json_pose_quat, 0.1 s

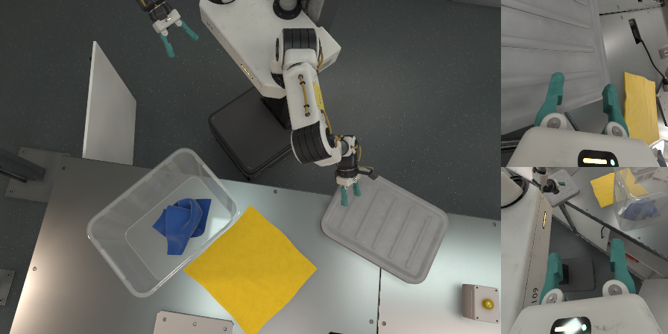R 282 -58 372, -6 83 -56, 100 9 3, 72. L 81 580 91, 27 74 -62, 92 -1 39, 58. Camera 499 538 1296, -17 -20 -97, -80 59 2
{"right": {"position": [0.282, -0.058, 0.372], "rotation": [0.337, -0.592, -0.655, -0.326], "gripper": 0.072}, "left": {"position": [0.081, 0.580, 0.091], "rotation": [0.149, -0.582, -0.686, -0.410], "gripper": 0.058}}

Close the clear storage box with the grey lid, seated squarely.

{"right": {"rotation": [0.337, -0.592, -0.655, -0.327]}, "left": {"position": [0.079, 0.569, 0.092], "rotation": [0.140, -0.514, -0.723, -0.439], "gripper": 0.054}}
